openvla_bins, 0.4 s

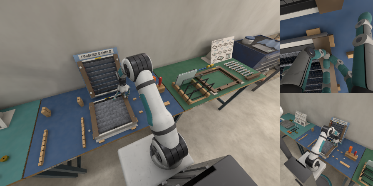R -148 20 1000, 0 64 76, 75 51 -43, 13, tips 0 -15 146, 103 -33 138, 9 12 146, -8 12 147, -103 -34 138. Base. Camera 845, 0 -64 -77

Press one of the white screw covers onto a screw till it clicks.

128 126 127 128 128 128 16 128 128 128 129 128 127 128 128 128 128 128 128 125 128 126 128 128 128
